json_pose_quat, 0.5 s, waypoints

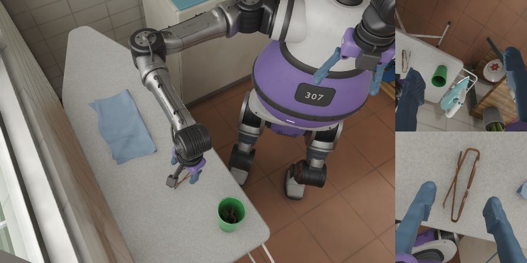R 509 -337 963, -8 -15 -98, -50 -85 18, 62. L 377 -10 1295, 0 0 -100, 0 100 0, 100. Camera 891 -199 1829, -51 -13 -85, -25 97 0
{"right": {"position": [0.509, -0.337, 0.963], "rotation": [0.086, 0.961, -0.263, -0.020], "gripper": 0.062}, "left": {"position": [0.377, -0.010, 1.295], "rotation": [0.000, 0.000, -1.000, 0.001], "gripper": 0.100}}

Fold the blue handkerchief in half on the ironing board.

{"right": {"position": [0.497, -0.533, 0.942], "rotation": [0.018, 0.859, -0.512, -0.004], "gripper": 0.030}}
